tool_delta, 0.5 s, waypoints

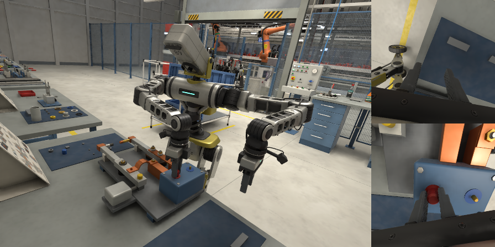R 10 454 685, 0 100 0, 43 0 90, 21. L 256 421 594, 0 100 0, -58 0 -82, 45. Base. Camera 588, 3 34 94, 99 -10 0

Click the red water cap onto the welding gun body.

R500500500500500500513 L500500500500500500500 B500500500
